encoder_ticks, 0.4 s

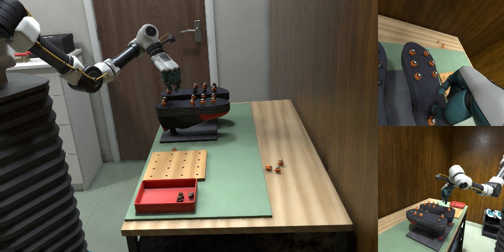R joints 38 0 69 -39 -110 89, 517 -337 1008, 0 0 -100, -19 -98 0, 13, tips 14 27 124, 15 67 125, 6 43 74, -10 40 66, -21 39 60. Torso joints 460. Base. Camera -565 -1292 1439, 71 59 -38, 61 -79 -9
2478,2047,2829,1605,800,3057,13,14,27,124,15,67,125,6,43,74,-10,40,66,-21,39,60,460,0,0,2048

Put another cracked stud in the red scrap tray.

2470,2048,2847,1604,793,3051,12,15,27,124,16,66,125,6,43,74,-10,40,66,-21,39,59,460,48,9,2158
